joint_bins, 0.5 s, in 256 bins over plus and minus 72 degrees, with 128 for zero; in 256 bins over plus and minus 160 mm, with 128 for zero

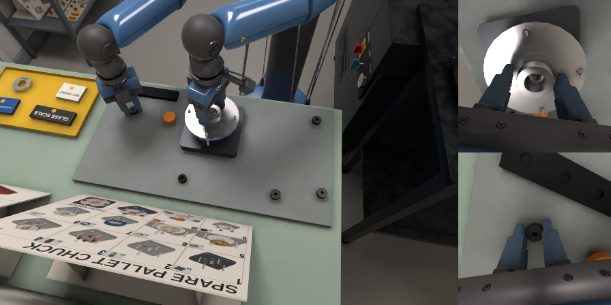R joints 19 12 79 0 -92 -59, 488 -359 28, 0 0 -100, -64 77 0, 24. L joints -40 29 67 0 -96 -65, 481 -124 94, 0 0 -100, 97 -26 0, 56. Torso joints 811. Base. Camera 853 40 659, -44 -14 -89, -29 96 -1

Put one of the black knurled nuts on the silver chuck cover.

118 124 144 128 116 98 29 136 127 139 128 118 146 112 128 128 128 128
